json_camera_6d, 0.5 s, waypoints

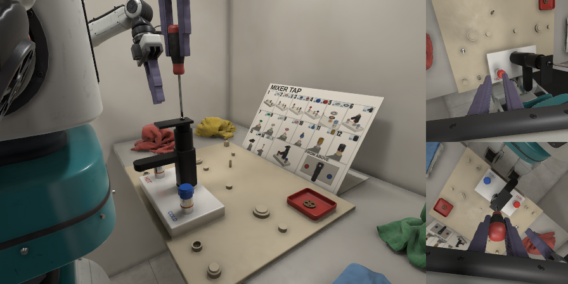R -78 -202 495, 2 93 38, -88 -16 45, 29. L -164 -130 674, 20 98 8, 49 -3 -87, 24. Base. Camera 382, -2 -93 -36
{"right": {"position": [-0.078, -0.202, 0.495], "rotation": [-0.478, 0.339, -0.810, -0.878, -0.163, 0.450], "gripper": 0.029}, "left": {"position": [-0.164, -0.130, 0.674], "rotation": [0.849, -0.212, 0.484, 0.490, -0.029, -0.871], "gripper": 0.024}, "base": [0.000, 0.000, 0.000]}

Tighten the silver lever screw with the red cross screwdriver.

{"right": {"position": [-0.079, -0.205, 0.495], "rotation": [-0.446, 0.340, -0.828, -0.895, -0.147, 0.421], "gripper": 0.000}, "left": {"position": [-0.164, -0.130, 0.675], "rotation": [0.849, -0.212, 0.485, 0.490, -0.029, -0.871], "gripper": 0.024}, "base": [0.000, 0.000, 0.000]}
